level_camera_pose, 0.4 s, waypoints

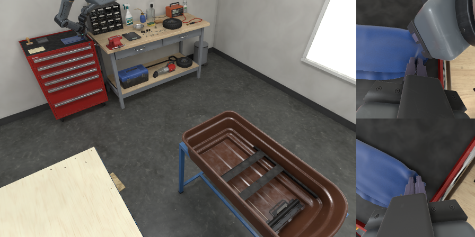R -1117 1067 2584, -40 91 10, 23 -1 97, 6. L -1078 1066 2517, -34 73 59, 86 -1 51, 8. Base. Camera 2049, 0 68 74, 100 0 0
R221767896460591510523499597006 L230766879466573559586499551008 B500500500

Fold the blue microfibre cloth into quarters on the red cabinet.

R221765895460591509522500597008 L230765878466574558586500551006
